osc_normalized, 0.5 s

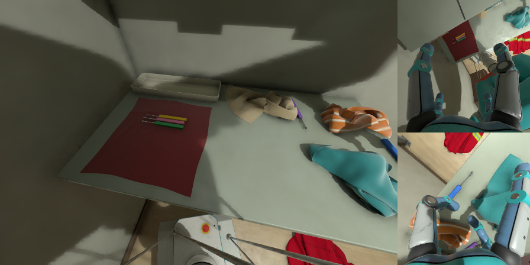R 223 -526 843, 0 0 -100, 35 94 0, 26, tips 0 -20 111, 96 0 109, 0 20 111, -95 0 110. L 417 32 1360, 0 0 -100, 0 -100 0, 126, tips 0 73 123, 73 0 123, 0 -73 123, -73 0 123. Base. Head -8 52. Camera 150 -11 1091, 61 -9 -79, -14 -99 0

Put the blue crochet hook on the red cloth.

[-0.004, -0.134, -0.048, -0.008, 0.004, 0.041, 0.59, 0.000, 0.000, 0.000, 0.000, 0.000, 0.000, 0.000, 0.000, 0.000, 0.000, 0.000, 0.000, 0.000, 0.000, 0.000, 0.000, 0.000, 0.000, -1.00, 0.000, 0.000, 0.000, 0.000, 0.000, 0.000, 0.000, 0.000, 0.000, 0.000, 0.000, 0.000, 0.000, 0.000, 0.000, 0.000, 0.000]
